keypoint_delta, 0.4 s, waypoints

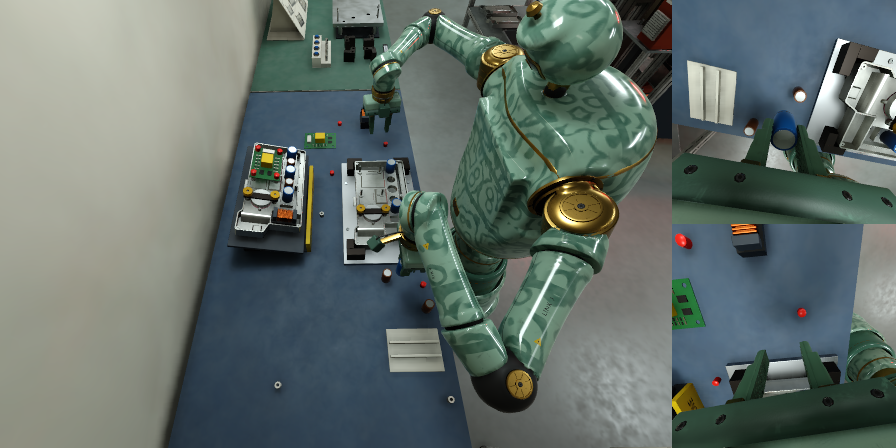R 136 715 849, 2 100 -2, 99 -1 14, 41. L 151 671 323, 0 100 0, -1 0 100, 28. Base. Camera 819, -1 84 55, 100 1 0

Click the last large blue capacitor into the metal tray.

R469503640495500512505500496 L512499645500500490500500511 B500500500
